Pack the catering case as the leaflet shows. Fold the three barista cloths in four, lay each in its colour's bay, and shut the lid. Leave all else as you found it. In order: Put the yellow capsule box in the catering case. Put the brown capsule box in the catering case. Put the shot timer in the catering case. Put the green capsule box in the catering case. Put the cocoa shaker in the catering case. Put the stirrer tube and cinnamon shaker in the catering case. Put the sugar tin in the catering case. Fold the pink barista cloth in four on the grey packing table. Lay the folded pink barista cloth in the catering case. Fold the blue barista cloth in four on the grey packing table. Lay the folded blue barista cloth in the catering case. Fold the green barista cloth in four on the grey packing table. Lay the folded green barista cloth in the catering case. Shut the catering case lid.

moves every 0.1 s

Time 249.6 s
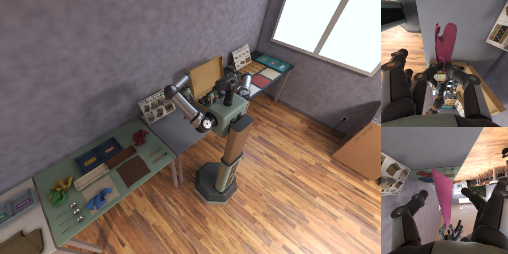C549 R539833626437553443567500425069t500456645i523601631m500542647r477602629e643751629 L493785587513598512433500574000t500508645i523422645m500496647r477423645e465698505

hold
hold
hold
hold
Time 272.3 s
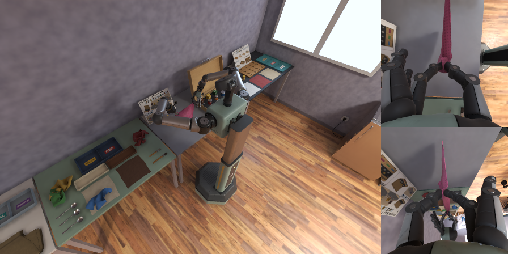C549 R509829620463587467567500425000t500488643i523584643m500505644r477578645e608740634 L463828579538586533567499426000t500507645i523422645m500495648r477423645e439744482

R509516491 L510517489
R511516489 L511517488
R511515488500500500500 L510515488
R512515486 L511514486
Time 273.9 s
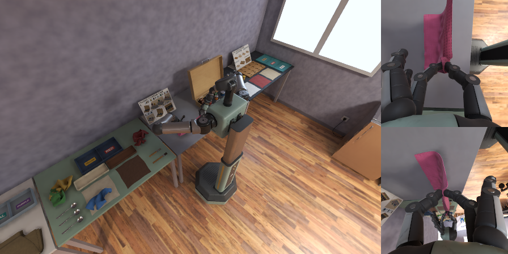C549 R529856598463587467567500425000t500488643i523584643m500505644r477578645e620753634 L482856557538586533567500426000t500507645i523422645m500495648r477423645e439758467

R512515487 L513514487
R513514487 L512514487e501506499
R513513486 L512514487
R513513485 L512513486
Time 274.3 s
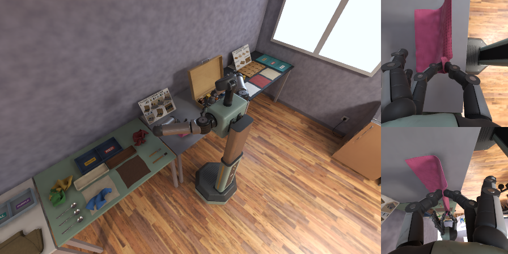C549 R535863593463587467567500425000t500488643i523584643m500505644r477578645e622757633 L488862552538586533567500426000t500507645i523422645m500495648r477423645e439761466

R513513485 L512513485
R511511487 L510511487
R509510490 L508509490
R506507493 L506506493
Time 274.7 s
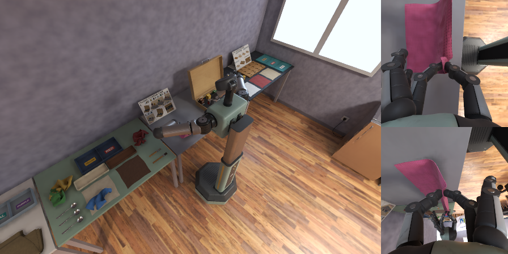C549 R539868587463587467567500425000t500488643i523584643m500505644r477578645e624761633 L492868546538586533567500426000t500507645i523422645m500495648r477423645e440764463

R504504496 L505504495
L503502497
hold
hold
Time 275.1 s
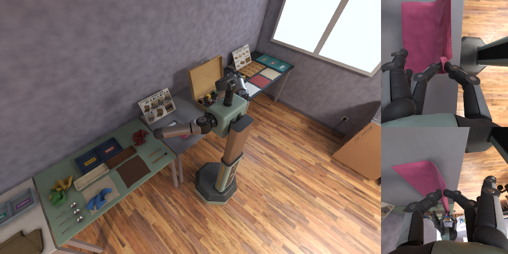C549 R540869586463587467567500425000t500488643i523584643m500505644r477578645e624762632 L493869545538586533567500426000t500507645i523422645m500495648r477423645e440765463

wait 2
R501499500
Re496497501
R501499500
hold
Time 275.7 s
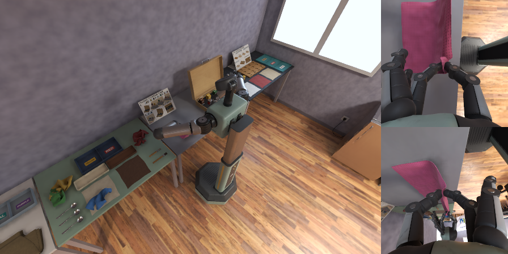C549 R540869587463587467567500426000t500488643i523584643m500505644r477578645e624761633 L493869545538586533567500426000t500507645i523422645m500495648r477423645e440766463

hold
hold
R497500503 L497501501
R493502506 L494503503
R489504508 L491504506
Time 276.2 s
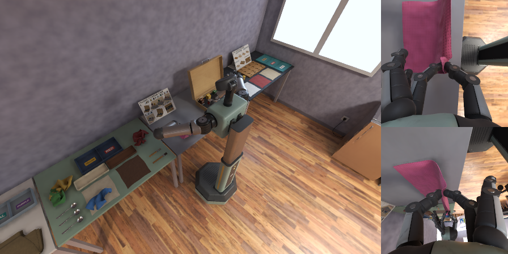C549 R538870588463587467567500425000t500488643i523584643m500505644r477578645e622761633 L492870546538586533567500426000t500507645i523422645m500495648r477423645e440766463

R485506511 L488506508e499499511
R483506511 L487506508
R483506511 L486505508
R485506511 L487506508
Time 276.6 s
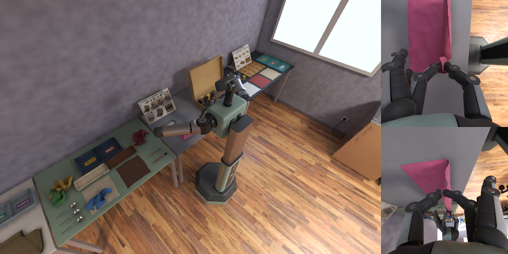C549 R531873593463587467567500425000t500488643i523584643m500505644r477578645e616763633 L486872550538586533567499426000t500507645i523422645m500495648r477423645e440766467

R486506511 L488508508
R486506513498500498500e478501499 L489509508501500499500
R486506513495499495500 L489509508502501498500
R485508512494499494500 L488510507502501498500
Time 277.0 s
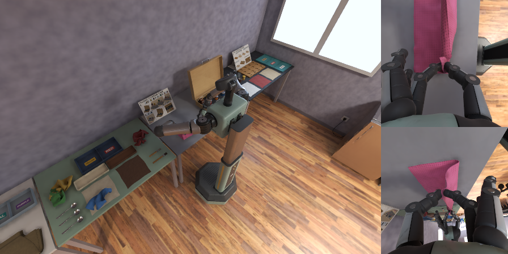C549 R524876598466587463567495426000t500488643i523584643m500505644r477578645e607764632 L481876554540585534566499425000t500507645i523422645m500495648r477423645e440767470

R486509511493499494500 L488511507502501497500
R486509512493499494500 L489510507503501497500
R486510512493499494500 L489510507503500497500
R486511511493499494500 L489510507503500498500
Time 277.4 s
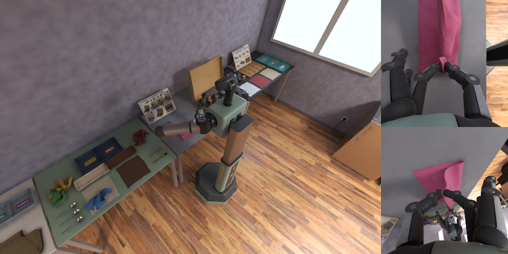C549 R518880603475585453567480428000t500488643i523584643m500505644r477578645e594768630 L476881557544582537565499424000t500507645i523422645m500495648r477423645e441771473

R487511511494499495500 L489510508503501498500
R488512511495499496500 L490510508502501498500
R488513510496500496500 L489510508502500498500
R489513510 L491511508
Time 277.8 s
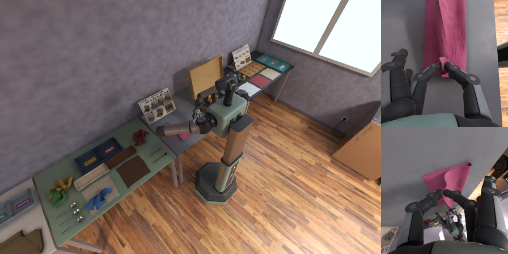C549 R512886608482582446566469431000t500489643i523584643m500505644r477578645e580774624 L471886561547579539564500423000t500507645i523422645m500495648r477423645e443775477

R491514509m500475485 L491511508
R493512508 L493510507
R495510506 L495509505
R496507505 L496506504
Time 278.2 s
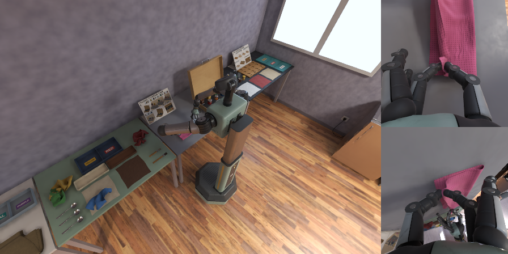C549 R508892612482582446566469431000t500489643i523584643m500505644r477578645e572779618 L467891564548579539564500423000t500507645i523422645m500495648r477423645e445779481

R498505503 L497504502
hold
hold
hold
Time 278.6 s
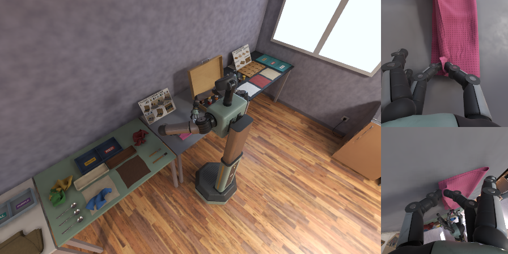C549 R507893613482582446566469431000t500489643i523584643m500505644r477578645e570781616 L466892565547579540564500423000t500507645i523422645m500495648r477423645e445779482

hold
hold
R502499500 L500499500
L501499500
hold
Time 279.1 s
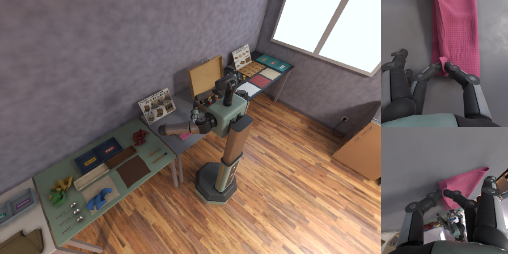C549 R507893613482582446566469431000t500489643i523584643m500505644r477578645e570781616 L466892565547579540564500424000t500507645i523422645m500495648r477423645e445780483

hold
R502499499
hold
R502499499t500516492i500506496m500478487r500502499 Lt500483490i500498499m500530481r500497499
Rt500507497m500490495r500512494 Lt500493495i500488494m500514490r500489495
Rt500498501i500512491m500505501r500516492 Lt500506499i500481489m500496497r500479488
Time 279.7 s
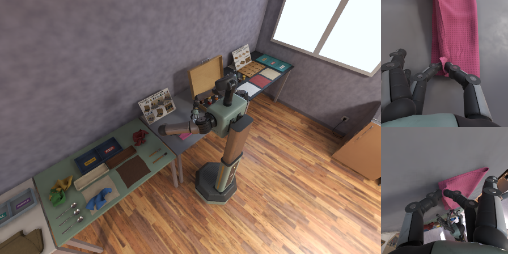C549 R507893613482582446566469431000t500488643i523586642m500505644r477583642e571781616 L466892565547579540564500424000t500508644i523417643m500495647r477417643e445780482

Rt500494501i500518486m500510502r500519488 Lt500510500i500482488m500489499
Rt500493502m500512503r500514490 Lt500511501i500487491m500490499r500484488
Rm500509502r500509492 Li500491492m500491501r500493494
Rt500497501m500503501 Lt500504501m500496501r500496496
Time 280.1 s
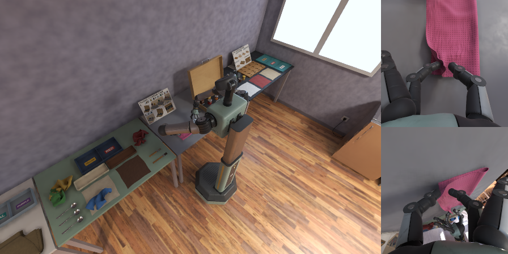C549 R507893613482582446566469431016t500483645i523601631m500516647r477597634e571781616 L466892565547579540564500424016t500517645i523399631m500484646r477400632e445779482

Ri500503497r500507494 Lt500501500m500499500r500497497
Rt500497500m500502500r500507494 Lt500504500m500497500r500496496
Rt500494500m500506500r500504496 Lt500507500i500498498m500494500r500497498
Rt500493500i500503497m500507500
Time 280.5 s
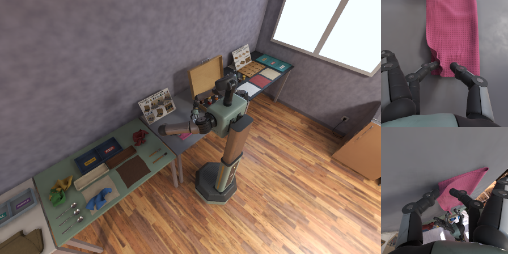C549 R507893613482582446566469431022t500480645i523600631m500519647r477602629e571781616 L466892565547579540564500424024t500521645i523402633m500480647r477400631e445779482

Li500498498r500496497
Lt500502500i500495496m500498500r500498498
hold
Rt500498500m500502500 Lt500503500m500497500
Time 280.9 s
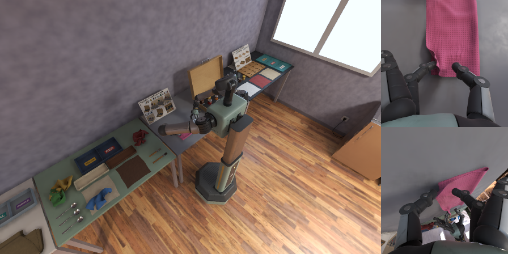C549 R507893613482582446566469431030t500475645i523600631m500523647r477602629e571781616 L466892565547579540564500424030t500524645i523400632m500477647r477399631e445779482

Rt500495500m500505500 Lt500506500m500493500r500498498
Rt500493500m500507500 Lt500507500i500498498m500492500
Lt500506500m500494500
hold
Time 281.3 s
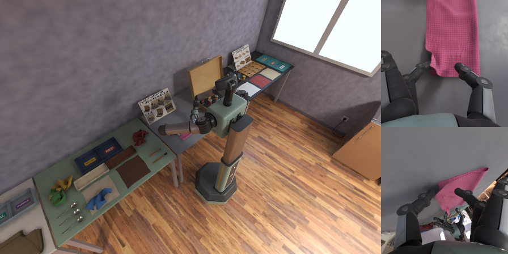C549 R507893613482582446566469431042t500470645i523600631m500529647r477602629e571781616 L466892565547579540564500424043t500531645i523399631m500470647r477399631e445779482

Li500498498
Li500497497
hold
Rt500497500m500502500 Lt500503500m500497500
Rt500494500m500506500 Lt500507500m500493500
Rt500492500m500508500 Lt500507500m500493500
Lt500506500
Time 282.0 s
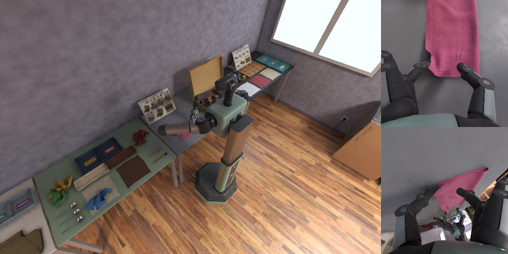C549 R507893613482582446566469431052t500465645i523601631m500534647r477602629e571781616 L466892565547579540564500424054t500536645i523399631m500465647r477399631e445779482

hold
hold
hold
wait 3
R502491499 L501495500
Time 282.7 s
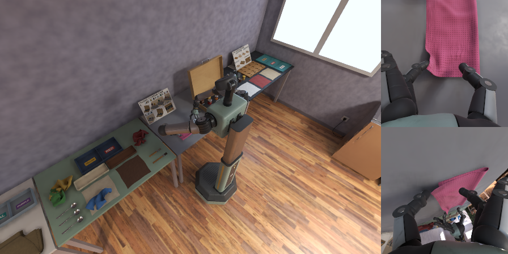C549 R507893613482582446566469431060t500461645i523601631m500538647r477602629e571781616 L466892565547579540564500424059t500539645i523399631m500462647r477399631e445779482

R502483499 L501490499
R502475500 L502485499
R503471498 L502482499
R502476497501505498500 L502482499e495488499
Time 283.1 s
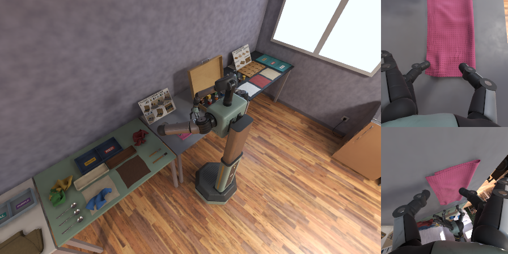C549 R508884613482582446566469431060t500461645i523601631m500538647r477602629e575773622 L466887565547579540565500424059t500539645i523399631m500462647r477399631e444776480

R502483495502511495500 L502483500
R504489494502514494500 L501483500
R505492495503515494500 L501482499
R505494494503515494500 L501483498500501500500
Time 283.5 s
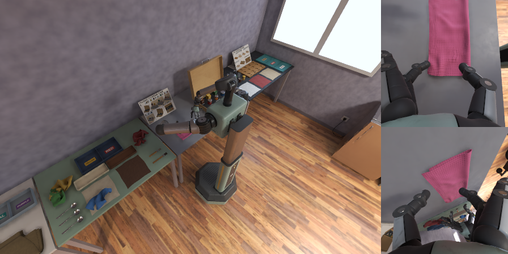C549 R509879611479586453548468419060t500461645i523601631m500538647r477602629e584770627 L467880565547579540565500424059t500539645i523399631m500462647r477399631e442771478

R504494494503514494500 L500483497500502500500
R504495494503514494500e508496503 L499484496499503501500
R504494494503515494500e507496503 L499484496499504501500
R504494494503515494500e506497502 L499485495499505501500
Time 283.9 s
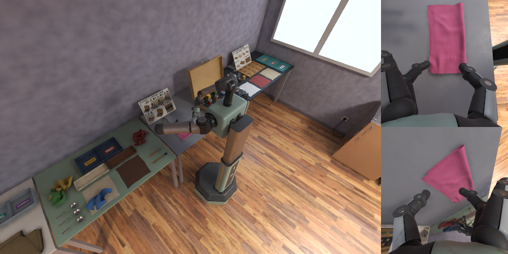C549 R510877609477590463526469409060t500461645i523601631m500538647r477602629e589768629 L466873563548580537561500421059t500539645i523399631m500462647r477399631e440767476

R503493494503515494500 L499485494499505502500
R502493494503514495500 L499485494499505502500
R502493495503514494500 L499484494499505501500
R503494495503515494500 L499484494499505501500
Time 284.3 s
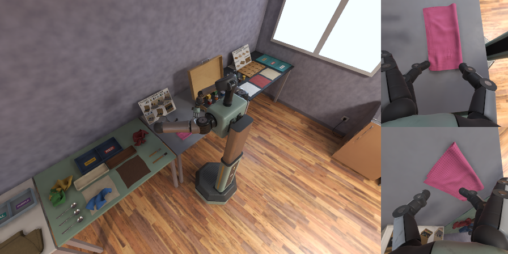C549 R511874607478593472502472404060t500461645i523601631m500538647r477602629e591767629 L465867561548581532555500417059t500539645i523399631m500462647r477399631e439762475

R502494494503515494500 L499485494499505502500
R503495494503515494500 L499485494499506502500
R503495494503515494500 L499485494499505501500
R504495495503514494500 L498485494499505501500e499487504
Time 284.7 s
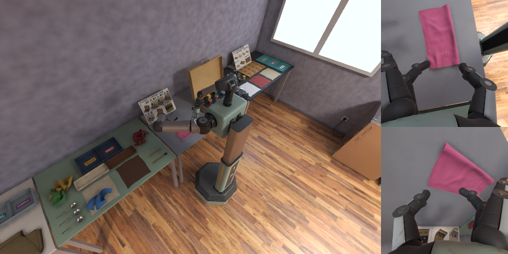C549 R512872605481596481477477405060t500461645i523601631m500538647r477602629e590767629 L464860558549583528549500413059t500539645i523399631m500462647r477399631e439757474

R503495494503514494500 L499485494499505502500e499486504
R503494495504515494500e487497497 L499484494499505502500
R503494494504515494500 L499484493499505502500
R503494495503515494500 L499484493499505501500
